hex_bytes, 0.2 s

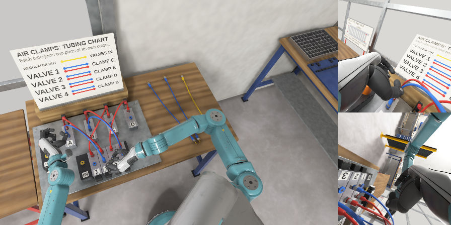R -134 937 303, -81 48 33, -39 -3 -92, 11, tips 17 29 106, 17 66 108, 7 44 74. L -361 927 415, 14 36 92, 97 15 -20, 11, tips 18 -28 106, 17 -66 108, 6 -43 74. Base. Camera 1125, 11 86 50, 99 -12 0

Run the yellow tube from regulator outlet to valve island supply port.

75A89B70E8069267E3E358008008008008008008008008009DE7FF78575270796DE12800800800800800800800800800800800800
